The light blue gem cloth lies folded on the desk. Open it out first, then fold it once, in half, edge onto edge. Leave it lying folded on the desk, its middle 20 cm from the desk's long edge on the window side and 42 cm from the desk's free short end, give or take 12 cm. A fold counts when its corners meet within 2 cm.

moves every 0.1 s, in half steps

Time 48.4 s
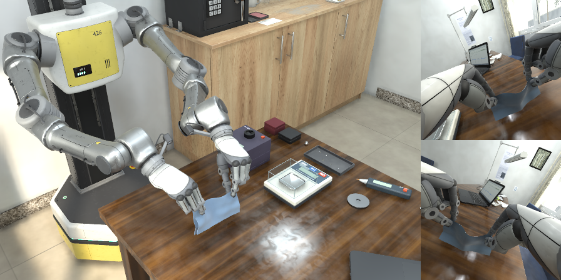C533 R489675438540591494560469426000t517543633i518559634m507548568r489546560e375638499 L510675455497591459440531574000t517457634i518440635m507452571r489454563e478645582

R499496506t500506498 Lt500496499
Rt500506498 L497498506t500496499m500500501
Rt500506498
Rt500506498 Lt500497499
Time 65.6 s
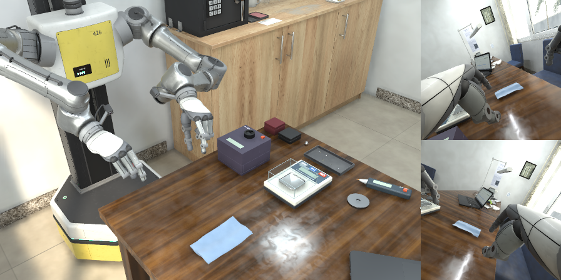C533 R449660455544589489558462428024t514522634i516578636m507547580r489544571e341577495 L487659485502589455441537572039t512487634i516412635m507453580r489456571e497655606

done
